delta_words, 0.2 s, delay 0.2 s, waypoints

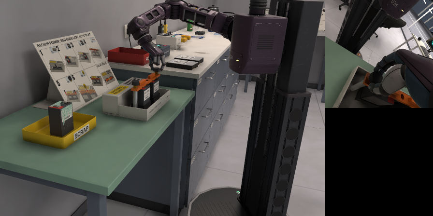R -14 338 1382, 0 100 0, 87 0 -49, 24, tips 13 20 104, 19 57 105, 5 57 105, -9 34 55, -18 33 50. Base. Camera 484, 1 35 94, 100 -4 0

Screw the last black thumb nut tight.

R away 1 cw 24 close 18t503525491i499488497m500488495r500500498l500500498 B500499500
